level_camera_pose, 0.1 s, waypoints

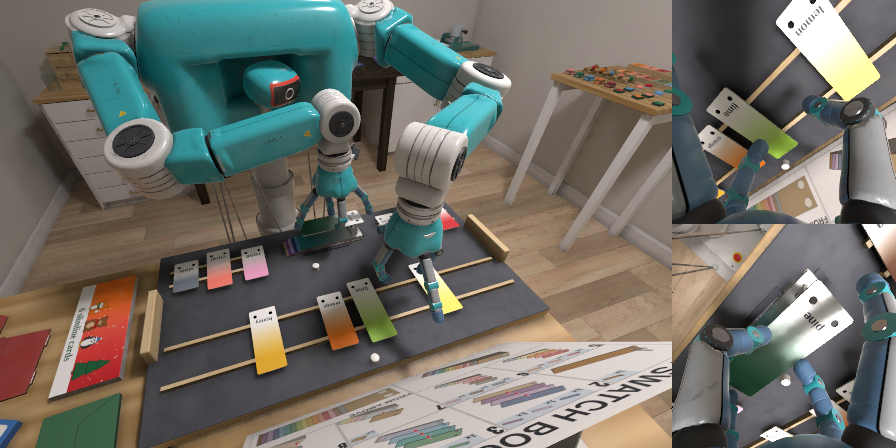R -4 414 498, 0 100 0, 32 0 -95, 31, tips 0 -23 122, 75 0 121, 0 21 122, -76 0 121. L 111 400 342, -1 100 0, 95 0 31, 45, tips 0 29 123, 96 0 108, 0 -29 123, -96 0 108. Base. Camera 495, 0 65 76, 100 1 0
R499603375500600500532500405031t500500500i500500500m500500500r500500500 L528600336499600500595500531045t500500500i500500500m500500500r500500500 B500500500

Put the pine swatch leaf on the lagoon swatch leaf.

R499605375500600500532500405016t500506498i501500500m500491496 L528600336500600500595500530046i500500501
